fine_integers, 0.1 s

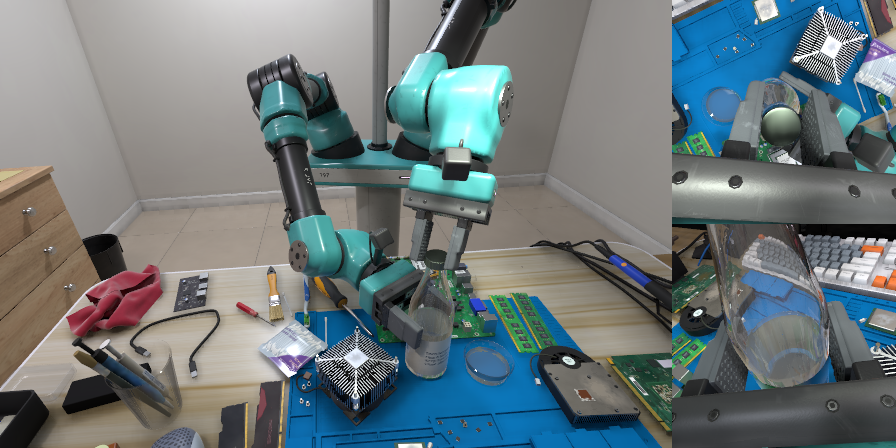R 827 154 839, 67 74 -10, 74 -67 0, 61. L 836 150 957, 50 -18 -85, -33 -94 0, 30. Camera 1205 115 1205, -85 -20 -49, -20 98 -5
82720,15352,83920,-18226,-8128,-16541,6076,83591,15030,95740,28915,-4964,8272,3049

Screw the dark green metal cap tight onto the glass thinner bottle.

82770,15316,83881,-18137,-7983,-16575,5078,83476,14997,95646,27922,-7607,7855,128
